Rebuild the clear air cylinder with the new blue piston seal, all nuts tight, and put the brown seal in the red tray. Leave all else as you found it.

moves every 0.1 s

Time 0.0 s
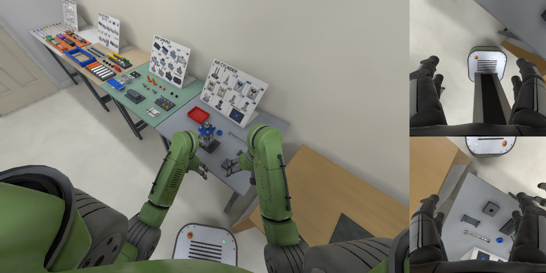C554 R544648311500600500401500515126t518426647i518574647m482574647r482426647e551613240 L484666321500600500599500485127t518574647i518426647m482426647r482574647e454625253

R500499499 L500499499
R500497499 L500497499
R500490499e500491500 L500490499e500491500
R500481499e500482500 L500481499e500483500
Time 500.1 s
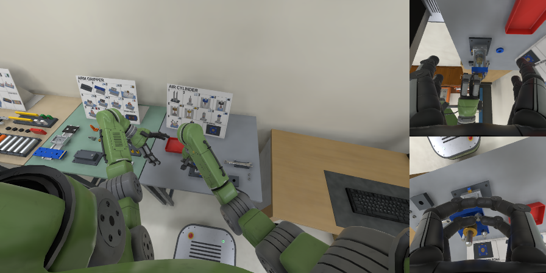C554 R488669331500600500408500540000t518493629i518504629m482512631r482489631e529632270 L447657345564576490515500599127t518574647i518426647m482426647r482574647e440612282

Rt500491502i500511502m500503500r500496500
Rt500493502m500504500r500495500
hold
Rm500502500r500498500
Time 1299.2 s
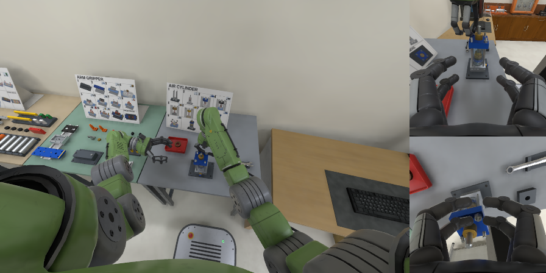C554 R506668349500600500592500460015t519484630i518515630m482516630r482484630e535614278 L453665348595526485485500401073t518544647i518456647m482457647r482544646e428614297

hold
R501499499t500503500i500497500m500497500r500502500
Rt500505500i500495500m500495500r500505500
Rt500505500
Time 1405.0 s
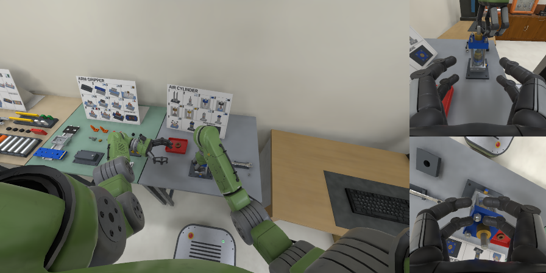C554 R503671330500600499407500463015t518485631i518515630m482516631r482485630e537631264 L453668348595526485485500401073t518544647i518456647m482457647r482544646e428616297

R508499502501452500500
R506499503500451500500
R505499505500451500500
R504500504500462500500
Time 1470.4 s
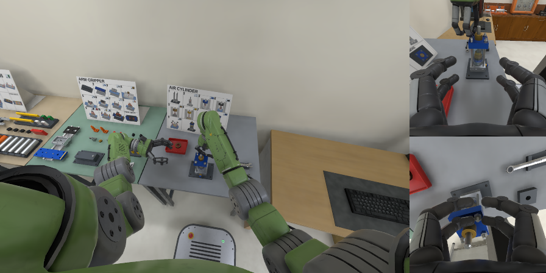C554 R506672349500600500591500460008t519488631i518513631m482513631r482487631e535619278 L453669348595526485485500401073t518544647i518456647m482457647r482544646e428617297

R501499498t500504500i500495500m500495500r500505500
Rt500503500i500495500m500499500r500500499
Rt500503500i500495500
Rt500504500i500495500m500500499r500500499
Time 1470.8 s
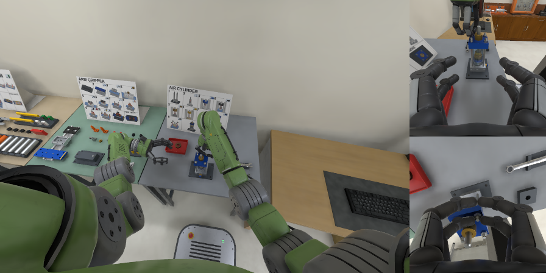C554 R506672349500600500591500459000t519492631i518507631m482511631r482487630e535619278 L453669348595526485485500401073t518544647i518456647m482457647r482544646e428617297

Rt500504500
Rt500501498i500496497m500495498r500504498
Rt500501497i500495496m500494497r500506498
Rt500503497i500494496m500493497r500507497
Ri500494497m500492497
R501500499500503500500i500494497r500508497
R504500497500519500500t500504498i500493496m500491496r500509496
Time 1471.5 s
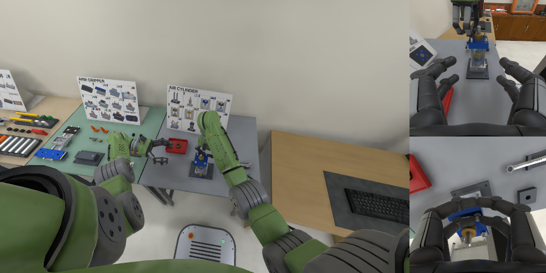C554 R506672349500600500591500458000t519493630i518505630m482511631r482487631e535619278 L453669348595526485485500401073t518544647i518456647m482457647r482544646e428617297

R506500496500537500500t500505497i500492495m500490495r500510495
R507500494500547500500m500489494
R506500493500549500500t500506497i500491495r500511494
R505500492500549500500t500506496i500490494m500488493r500512493
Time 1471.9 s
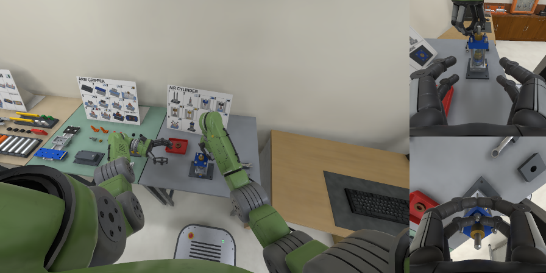C554 R508672347500600500552500414000t519493630i518505630m482511631r482487631e536622276 L454669348595526485485500401073t518544647i518456647m482457647r482544646e428617297

R504500493500545500500m500487493r500513493
R503500495500529500500t500507496i500488493m500486492r500514492
Rt500507495i500488492r500515491
R502500499500502500500t500508495i500487492m500485491
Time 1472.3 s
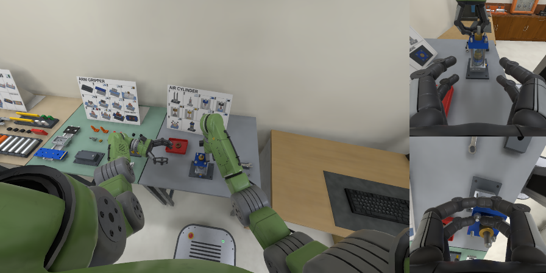C554 R508672346500600500511500401000t519494630i518505630m482511631r482487631e537624275 L454669348595526485485500401073t518544647i518456647m482457647r482544646e428617297

Ri500486491m500484490r500516490
Rt500509494i500486490m500483490r500517490
hold
Rt500505496i500491494m500488493r500513493
Rt500497499i500502498m500497497r500504497
Rt500491501i500510501m500504499r500498499
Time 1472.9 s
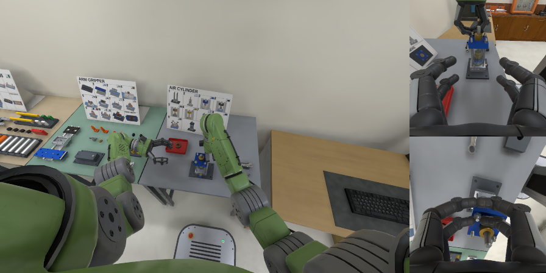C554 R508672346500600500510500401000t519492629i518505629m482511631r482487631e537624275 L454669348595526485485500401073t518544647i518456647m482457647r482544646e428617297

Ri500511501m500505499r500497499
Rm500505500r500496500
R501499498r500498501
Rt500499500
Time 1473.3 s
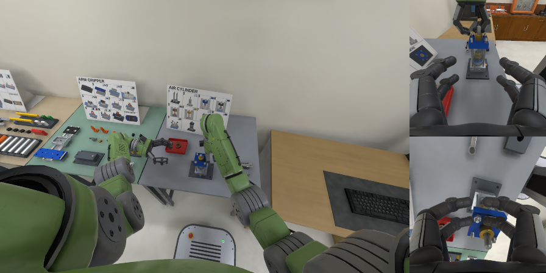C554 R509672345500600500511500401014t519485631i518515630m482516630r482484630e536624275 L453669348595526485485500401073t518544647i518456647m482457647r482544646e428617297

R500499499500496500500m500500501
R499499502500480500500
R499499505500463500500
R498500506500454500500
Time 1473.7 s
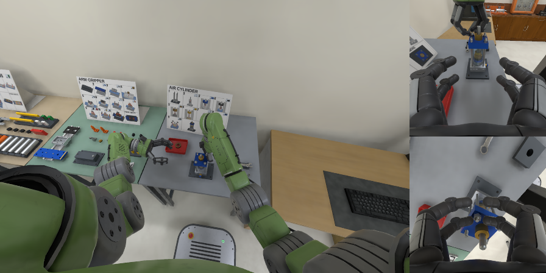C554 R508672347500600500544500410015t519485630i518515630m482516631r482484631e536623276 L453669348595526485485500401073t518544647i518456647m482457647r482544646e428617297

R497499505500452500500
R495499504501451500500
R495499503501454500500
R497499501500471500500
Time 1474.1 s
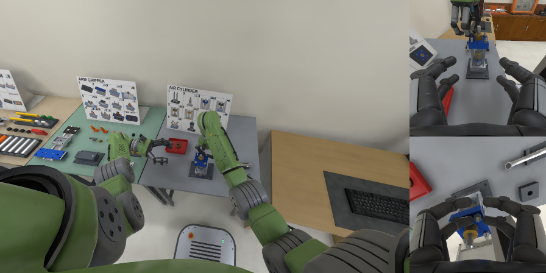C554 R506672349501600500590499456015t519485630i518516630m482516631r482484631e535619278 L453669348595526485485500401073t518544647i518456647m482457647r482544646e428617297

R500499499500489501500
hold
hold
R501499499t500503500i500497500m500497500r500503500
